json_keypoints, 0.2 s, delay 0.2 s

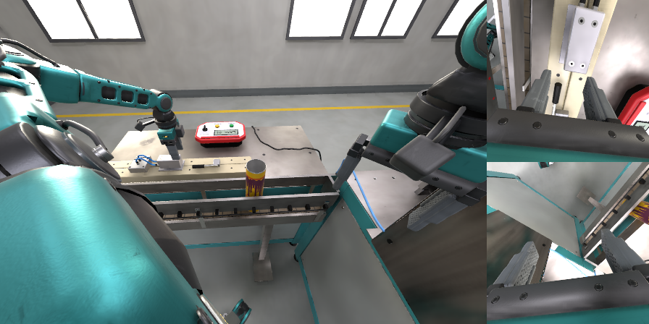R 347 0 1075, 0 0 -100, 0 100 0, 94. L 310 590 859, 0 0 -100, 70 71 0, 49. Camera 101 54 1294, 54 48 -69, 66 -75 0
{"right": {"points": [346.8, 0.2, 1195.2, 346.9, -56.8, 1075.2, 347.0, 57.2, 1075.2]}, "left": {"points": [310.2, 589.5, 979.4, 334.6, 614.3, 859.4, 285.9, 565.4, 859.3]}}

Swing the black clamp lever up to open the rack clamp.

{"right": {"points": [346.9, 0.4, 1195.4, 347.0, -56.6, 1075.3, 347.1, 57.4, 1075.4]}, "left": {"points": [338.8, 545.9, 980.6, 359.8, 566.7, 860.6, 317.8, 524.5, 860.7]}}
